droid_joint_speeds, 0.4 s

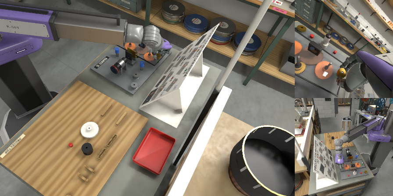R joints -51 87 243 32 -67 -61, 463 663 64, -1 -1 -100, -26 97 -1, 25, tips 16 28 122, 25 68 123, 5 68 122, -8 29 69, -17 31 59. Torso joints 662. Base. Camera 1034 111 842, -42 37 -83, 59 80 6

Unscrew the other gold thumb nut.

[-0.29, -0.01, -0.105, -1.52, 0.57, 2.79, 0.56, -0.004, -0.021, 0.000, -0.003, 0.019, 0.000, 0.003, 0.013, 0.000, -0.002, 0.003, 0.019, -0.004, 0.002, 0.020, 0.000, 0.000, 0.000, 0.000]
